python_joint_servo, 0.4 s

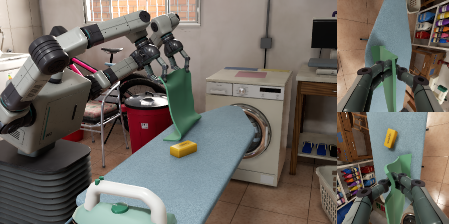R joints 157 4 -99 68 -73 88 62, 618 99 1121, 50 1 -86, -86 -1 -50, 0, tips 0 -7 145, 12 1 146, -12 8 147. L joints 151 65 -90 95 -85 98 31, 617 340 1121, 51 0 -86, 86 1 51, 0, tips 0 7 146, 12 -9 148, -12 -8 147. Torso joints 85. Camera 1205 -1122 1399, -40 87 -29, 91 41 -2
right.servo_j([2.733, 0.076, -1.729, 1.196, -1.273, 1.529, 1.084])
right.gripper.move(0.000)
right.move_thumb(0.000, -0.007, 0.145)
right.move_index(0.012, 0.001, 0.146)
right.move_middle(-0.012, 0.008, 0.147)
left.servo_j([2.638, 1.140, -1.576, 1.665, -1.488, 1.706, 0.540])
left.gripper.move(0.000)
left.move_thumb(0.000, 0.007, 0.146)
left.move_index(0.012, -0.009, 0.148)
left.move_middle(-0.012, -0.008, 0.147)
torso.move(0.085)

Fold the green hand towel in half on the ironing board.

right.servo_j([2.817, 0.015, -1.658, 1.008, -1.170, 1.713, 1.001])
right.move_thumb(0.000, 0.026, 0.123)
right.move_index(0.012, -0.022, 0.131)
right.move_middle(-0.012, -0.020, 0.131)
left.servo_j([2.741, 1.040, -1.512, 1.497, -1.417, 1.927, 0.500])
left.move_thumb(0.000, -0.029, 0.121)
left.move_index(0.012, 0.021, 0.131)
left.move_middle(-0.012, 0.020, 0.131)
